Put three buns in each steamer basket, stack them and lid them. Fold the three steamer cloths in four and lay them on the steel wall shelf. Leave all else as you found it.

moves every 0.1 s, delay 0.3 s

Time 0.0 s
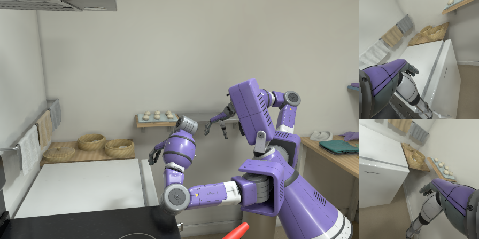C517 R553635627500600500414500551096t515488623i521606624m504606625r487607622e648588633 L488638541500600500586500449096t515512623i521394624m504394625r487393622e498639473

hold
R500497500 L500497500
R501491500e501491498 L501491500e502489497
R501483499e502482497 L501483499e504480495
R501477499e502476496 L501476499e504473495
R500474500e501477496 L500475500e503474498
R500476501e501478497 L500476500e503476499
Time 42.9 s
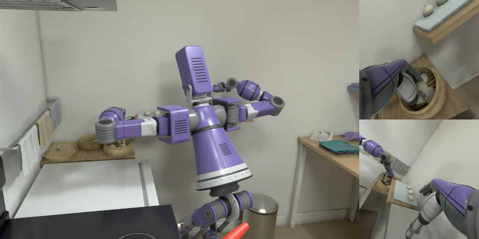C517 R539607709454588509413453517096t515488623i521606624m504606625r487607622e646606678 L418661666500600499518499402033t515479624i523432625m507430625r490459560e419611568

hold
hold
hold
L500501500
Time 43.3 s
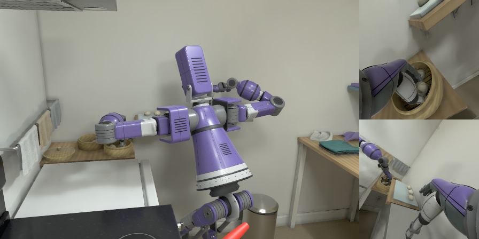C517 R539607709454588509413453517096t515488623i521606624m504606625r487607622e646606678 L418669666500600500518500402032t514478624i523431626m507430625r490459560e419613568

L498501502
L497501504t502496499
L496500505
L497501505
L499504503
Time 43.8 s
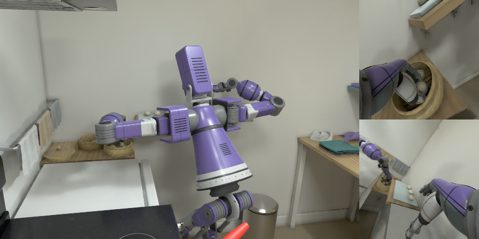C517 R539607709454588509413453517096t515488623i521606624m504606625r487607622e646606678 L418669666500600500518500402032t515478624i523431626m507430625r490459560e419613568

L500506502
L499506501
L499506500
L500505499
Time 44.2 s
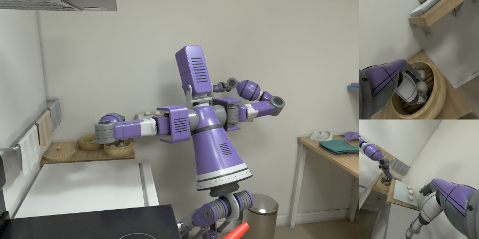C517 R539607709454588509413453517096t515488623i521606624m504606625r487607622e646606678 L417670668500600500518500402032t516478624i523431626m507430625r490459560e419613570

hold
hold
Lt499496500
hold
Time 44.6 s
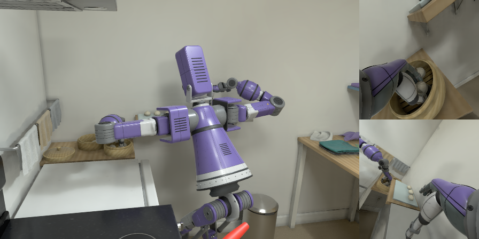C517 R539607709454588509413453517096t515488623i521606624m504606625r487607622e646606678 L417672668500600500518500402032t516478624i523431626m507430625r490459560e419614570

Lt500498500i500501500m500502500
Lt501499500i500501500m500501500
Lt501501500i500499500m500499500
Lt500501500i500498500m500498500
Lt500502500i500497500m500497500
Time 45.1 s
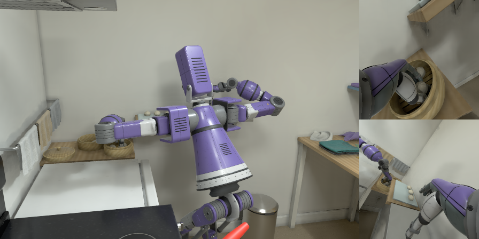C517 R539607709454588509413453517096t515488623i521606624m504606625r487607622e646606678 L417672668500600500518500402033t515479625i524431626m507430625r490459560e419614570

Lt500503500i500497500m500497500
Lt500504500i500496500m500497500
Lt500502500m500497500
Lt500500499
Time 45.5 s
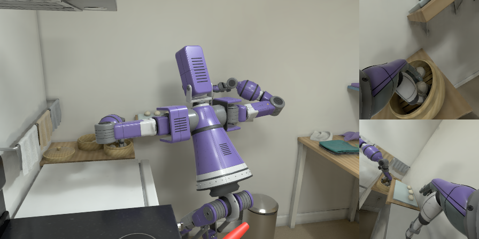C517 R539607709454588509413453517096t515488623i521606624m504606625r487607622e646606678 L417672668500600500518500402036t516480625i524430626m507428625r490459560e419614570

Li500498500r500500501
Li500499500
hold
Li500499500
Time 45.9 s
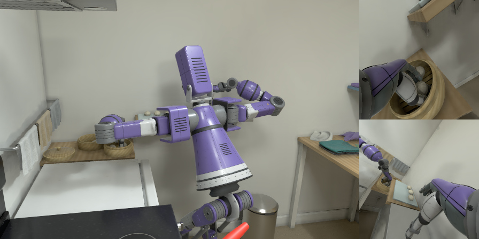C517 R539607709454588509413453517096t515488623i521606624m504606625r487607622e646606678 L417672668500600500518500402043t516483624i524426626m507425625r490459560e419614570

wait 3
L500494501
L500487501
L500479501i500499500r500501501
L500472501t499501501m500499500r500501503
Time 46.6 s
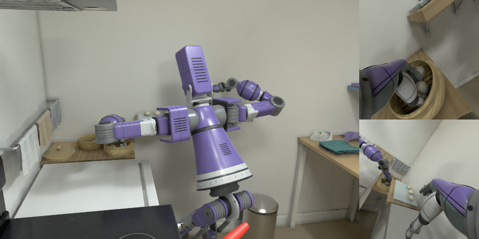C517 R539607709454588509413453517096t515488623i521606624m504606625r487607622e646606678 L417672668500600500518500402043t516482624i524424626m507424625r490459561e419614570

L500462501500499500500r500501504e500491500
L501456502501497500500t499503501i500498500m500497500
L502453504502493501500t500502500i500497500r500500502
L503456505503488501500i500498500
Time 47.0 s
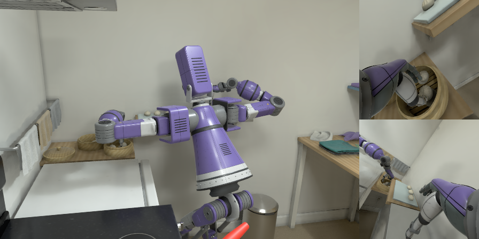C517 R539607709454588509413453517096t515488623i521606624m504606625r487607622e646606678 L417663668500600500518500402044t516483624i524423626m507424625r490460563e419613570

L504454508504485501500t500503500i500496500m500497500
L506455511504485501500t500502500i500498500
Re500500499 L510458515503484501500t500504500i500497500m500496500e493487527
Re499503502 L514462518502483501500
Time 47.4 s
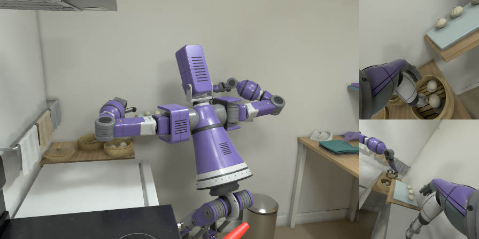C517 R539607709454588509413453517096t515488623i521606624m504606625r487607622e646605678 L417644670498600504531504405049t515485625i524421626m507421625r490460566e418609571

L518466522501483501500
L522472526500484500500
L525476530500484500500
L527480531499484500500
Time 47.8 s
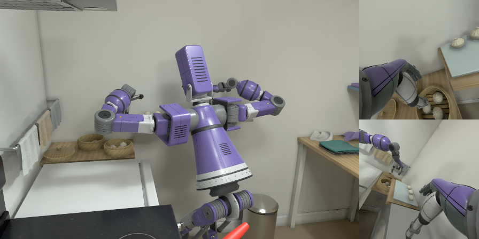C517 R539607709454588509413453517096t515488623i521606624m504606625r487607622e646605678 L422627677496600507552508415056t515489625i524418626m507417625r490460566e415605581

L527488533499486499500
L526495536498489499500e514482554
L527499537498490498500
L528499537498490498500e522481548
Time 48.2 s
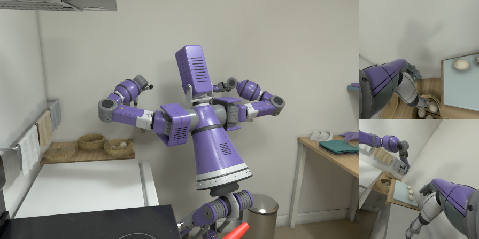C517 R539607709454588509413453517096t515488623i521606624m504606625r487607622e646605678 L433617691495600505572507430057t515489625i524418626m507417625r490460566e415595610

L529501537498490498500e526479544
L527501536499490498500e529476538
L524510533499491498500e527485535
L518520527499493499500
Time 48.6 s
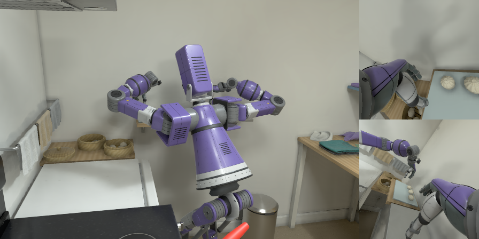C517 R539607709454588509413453517096t515488623i521606624m504606625r487607622e646605678 L442617705497600502580503440057t515489625i524418626m507417625r490460566e421590626

L510527517500496499500
L504529507
L500524501
L499519499
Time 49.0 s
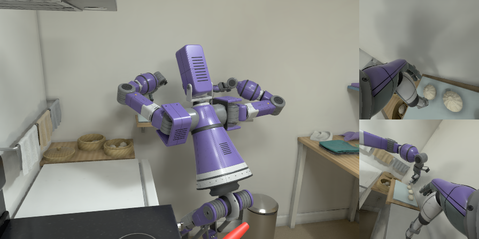C517 R539607709454588509413453517096t515488623i521606624m504606625r487607622e646605678 L451622718499600499587500450057t515489625i524418626m507417625r490460566e431584641

L500510499
hold
hold
L500500500
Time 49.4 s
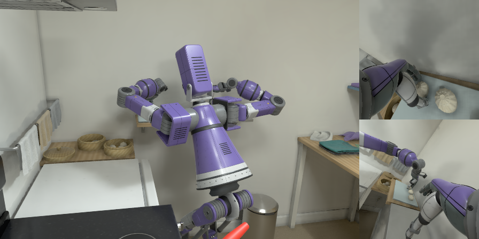C517 R539607709454588509413453517096t515488623i521606624m504606625r487607622e646605678 L451631718500600500587500450057t515489625i524418626m507417625r490460566e430589643

Lt500496500i500502500m500503500
Lt500494500i500505500m500505500
hold
Lt500496500i500505500m500505500
Lt500496500i500506500m500505500
Lt500496500i500506500m500505500
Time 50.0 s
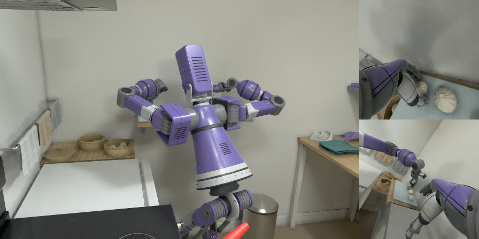C517 R539607709454588509413453517096t515488623i521606624m504606625r487607622e646605678 L451632718500600500587500450050t515485625i524421626m507420625r490460566e430589643

Lt500496500i500506500m500505500
Lt500496500i500506500m500505500
Lt500501500i500501500m500502500
Lt500495499i500502499
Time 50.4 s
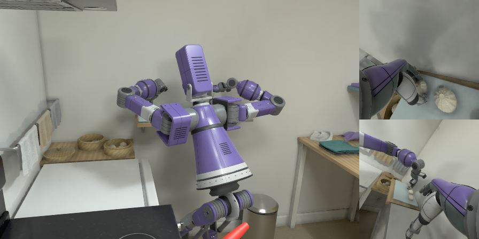C517 R539607709454588509413453517096t515488623i521606624m504606625r487607622e646605678 L451632718500600500587500450039t515481625i524428626m507427625r490460566e430589643

Lt500493499m499501499r500500497
Lt500492499i500504499m499502499
Lm500503499r500500497
L500499500t501495499r500499497
L500494500
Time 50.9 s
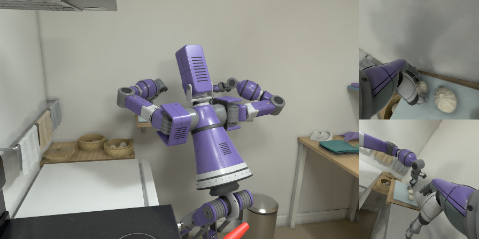C517 R539607709454588509413453517096t515488623i521606624m504606625r487607622e646605678 L451632718500600500587500450037t515480624i524429625m506428625r490460564e430589643

L500487500r500499498
L499478500
L496472499
L486473494500501501500
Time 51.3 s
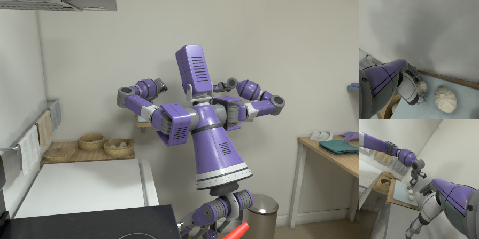C517 R539607709454588509413453517096t515488623i521606624m504606625r487607622e646605678 L451631718500600500587500450035t515479624i524430625m507429625r490459561e430589643

L473478489501502502500
L464487485501503502500
L460495484502503502500
L458499483502503503500
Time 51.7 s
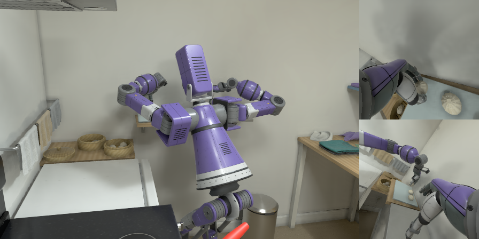C517 R539607709454588509413453517096t515488623i521606624m504606625r487607622e646605678 L449621717500600500587501450034t515479624i524430625m507429625r490459560e431585641

L458500483502503503500
L458501483501503503500
L458503483501502502500
L459506486502503502500
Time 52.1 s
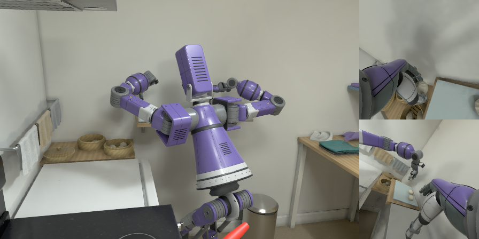C517 R539607709454588509413453517096t515488623i521606624m504606625r487607622e646605678 L433618711496600503584505446034t515479624i524431625m507429625r490459560e423586629

L458509489502504503500
L458512492502504503500
L458514494502504502500
L458515494502504502500
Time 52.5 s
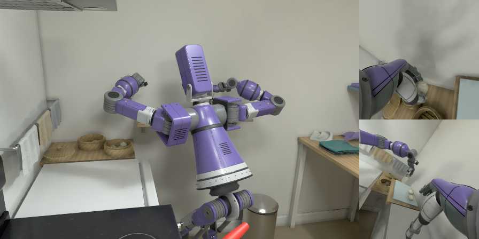C517 R539607709454588509413453517096t515488623i521606624m504606625r487607622e646605678 L416619703493600505582509443034t515479624i524431625m507429625r490459560e417590616

L457515493502504502500e496509480
L458514493502504503500
L459513493503504503500
L458513494503504502500
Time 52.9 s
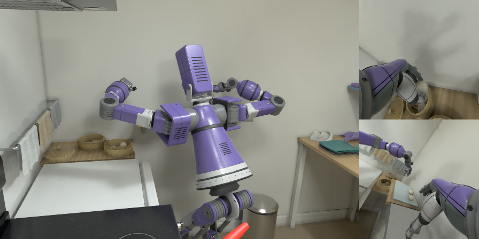C517 R539607709454588509413453517096t515488623i521606624m504606625r487607622e646605678 L399624700490599508578513438034t515479624i524431625m507429625r490459560e415596607

L456515493502504502500
L458519494502504502500
L463523494503504503500
L468530494503505503500
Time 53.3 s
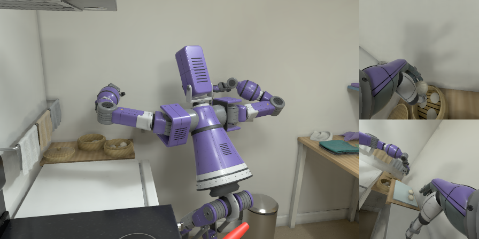C517 R539607709454588509413453517096t515488623i521606624m504606625r487607622e646606678 L381630697487599511573517434034t515479624i524431625m507429625r490459560e414600601

L474535495502507502500
L481534496502506501500
L486529498502505501500
L491522499501504501500
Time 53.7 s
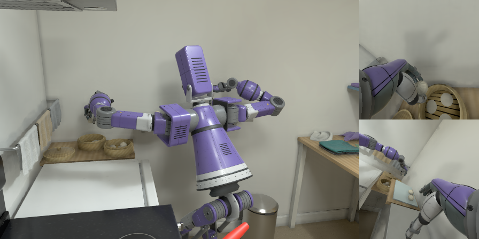C517 R539607709454588509413453517096t515488623i521606624m504606625r487607622e646606678 L366639694485598515568521430034t515479624i524431625m507429625r490459560e413605598

L495516499501502501500
L498508500
L499503500
hold
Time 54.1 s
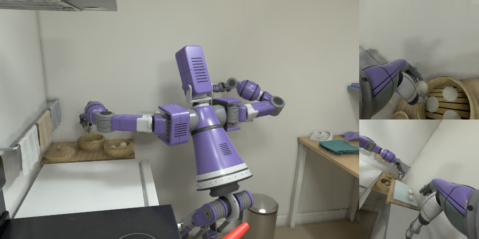C517 R539607709454588509413453517096t515488623i521606624m504606625r487607622e646606678 L359652692485597518562523425034t515479624i524431625m507429625r490459560e413610598

L500500500500501500500
hold
hold
L500505500
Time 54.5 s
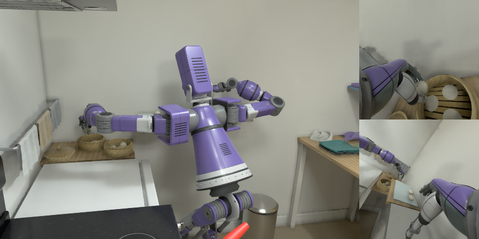C517 R539607709454588509413453517096t515488623i521606624m504606625r487607622e646606678 L358654692484597519562524425034t515479624i524431625m507429625r490459560e413611597

L500511501
L499518500e500501502
L499521500
L499523500
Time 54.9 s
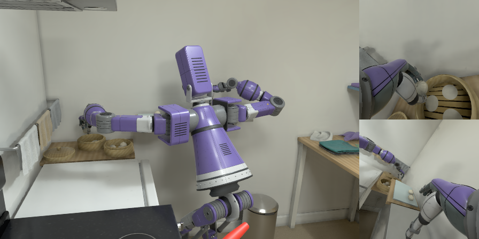C517 R539607709454588509413453517096t515488623i521606624m504606625r487607622e646606678 L358654692484597519561524425034t515479624i524431625m507429625r490459560e413611597

L499524500
L499521500
L499517500
L500512500
